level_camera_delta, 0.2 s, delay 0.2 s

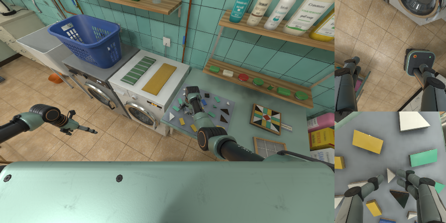R 149 762 441, -1 100 0, -61 -1 79, 28, tips 0 -23 146, 12 22 146, -12 22 146. L -509 644 227, 0 100 0, 100 0 0, 126, tips 0 75 145, 12 -74 147, -12 -74 147. Base. Camera 801, 0 87 50, 100 0 0

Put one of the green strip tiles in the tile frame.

R502509501500500499499t500501500i500500501m500500501 L500500500 B500500500
